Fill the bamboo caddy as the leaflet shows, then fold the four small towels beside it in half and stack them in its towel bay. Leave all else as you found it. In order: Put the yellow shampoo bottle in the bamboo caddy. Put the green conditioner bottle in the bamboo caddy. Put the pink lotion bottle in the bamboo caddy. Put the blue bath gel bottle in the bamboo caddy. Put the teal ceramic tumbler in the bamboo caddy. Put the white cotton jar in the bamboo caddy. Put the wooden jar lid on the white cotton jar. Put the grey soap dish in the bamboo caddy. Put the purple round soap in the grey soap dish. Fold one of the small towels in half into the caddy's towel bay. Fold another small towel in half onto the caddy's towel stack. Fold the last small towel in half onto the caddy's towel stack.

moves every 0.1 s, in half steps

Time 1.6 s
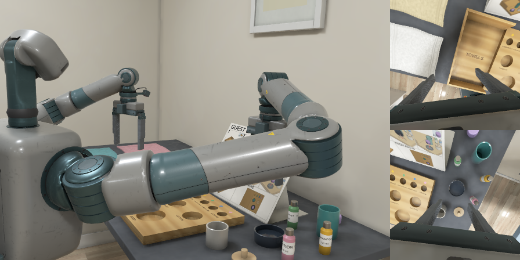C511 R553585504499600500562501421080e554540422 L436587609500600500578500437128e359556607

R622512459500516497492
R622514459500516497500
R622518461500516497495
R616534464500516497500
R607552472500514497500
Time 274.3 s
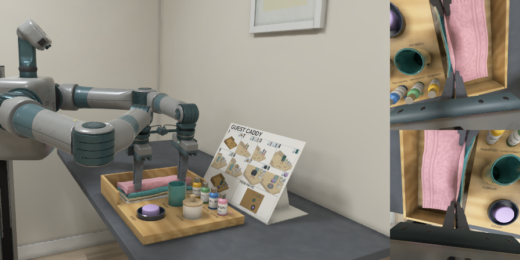C511 R450616570494599512545514412004e434555480 L489616590494599512455486588004e445545653

hold
R499498501
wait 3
R497498503 L497498503501500501500
hold
R497498506 L496498504
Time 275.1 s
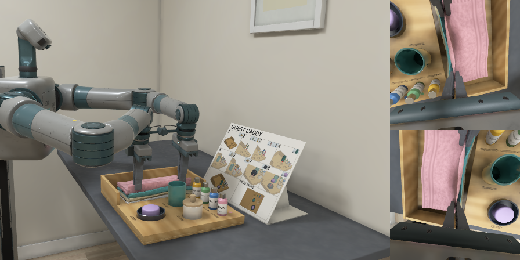C511 R450616570494599513545514412004e434555480 L489616590494599513455486588004e445545652

hold
hold
hold
hold
R499498501500500500514 L499498501500500500514
R499498501500500500511 L499496501500500500511
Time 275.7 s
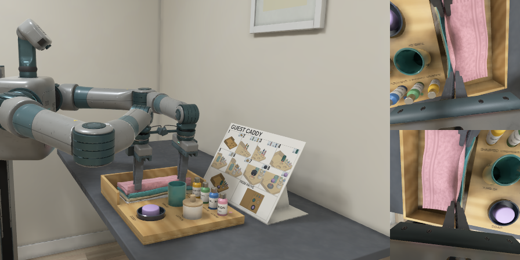C511 R450616571494599512545514412010e434555480 L489616590494599513455486588004e445545652

hold
hold
R497496500500500500511 L497496500500500500511
R500496497 L499496499
R500494494 L500496497
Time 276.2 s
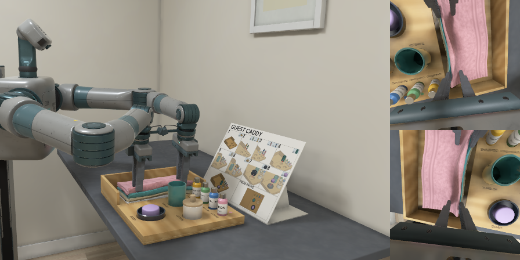C511 R450616570494599513545514412026e434555480 L489616590493599513455486588026e445545652

R500494494 L501496496499500499500
R501486493499500499504 L501486496496500499504
R501472493494500497500 L503470494493500496500
R500452497489500495505 L500450500489500495505
R495434509484500493500 L495432509486500492500e504464551
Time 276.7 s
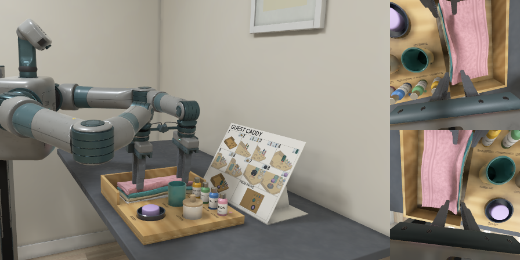C511 R450612569495599510545512412035e434553480 L490612589495599510455489588035e445543653

R488424524483500492506 L486424523483500492506e503458578
R480424539483500492500 L480424539483500492500
R472432550487500493508 L473432552489500495508
R468440560 L466442562
R464448567497500497509 L464448567497500500509
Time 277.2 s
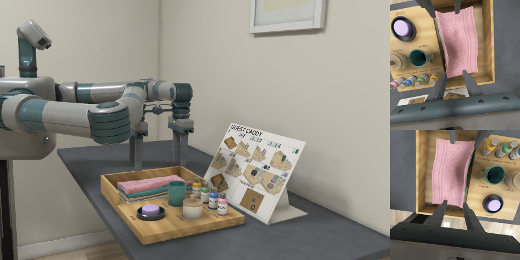C511 R447598576500600500545500411049e443542492 L486598596500600500454500589049e445535671

R461452570500500500500e537464574 L461454570
R459456572500500500508e535462577 L461454573500500500508
R461454573e532460577 L460454575
R460458575500500500510e530464581 L458456576501500501510
R458462576e528466584 L458462576
